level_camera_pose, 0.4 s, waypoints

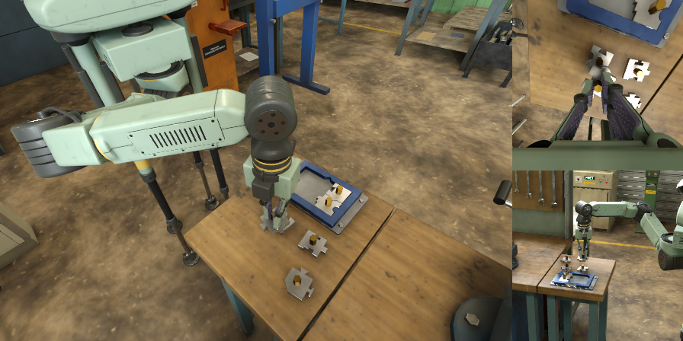R 5 442 304, 0 100 0, 89 0 -45, 12. Base. Camera 523, -5 72 69, 100 7 0
R501611326500600500589500455012 B500500500

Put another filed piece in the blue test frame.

R508610333500600500600500498006
